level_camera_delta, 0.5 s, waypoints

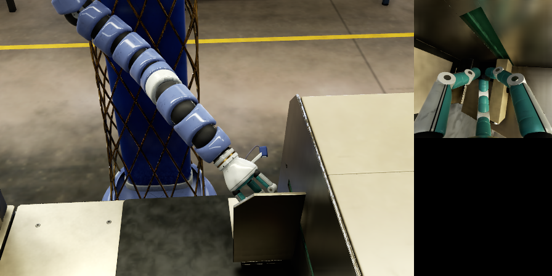R 153 873 738, 67 50 -54, -15 -62 -77, 10, tips 0 -14 146, 11 7 147, -10 7 148. Camera 1869, 0 66 75, 100 1 0

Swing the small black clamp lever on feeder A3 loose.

R500518527468478525490t500511495i483490489m516489489
